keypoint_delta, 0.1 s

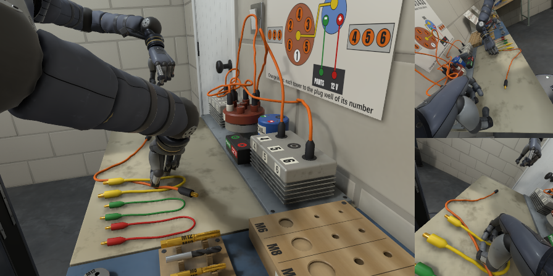R -144 324 558, -26 97 -2, -19 -3 98, 0, tips 18 33 106, 19 51 108, 6 43 74, -10 40 66, -22 39 60. L -184 179 946, -15 98 -9, -53 0 85, 15, tips 17 -26 106, 17 -69 107, 6 -43 74, -10 -40 66, -21 -39 60. Base. Camera 321, -2 37 93, 100 6 0

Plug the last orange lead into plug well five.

R499503499500499501500499501t501514494i503489492m500500498r500500498l501500498 L500500500503500496498500504t500501500i500500500m500500500r500500500l501499500 B500500500
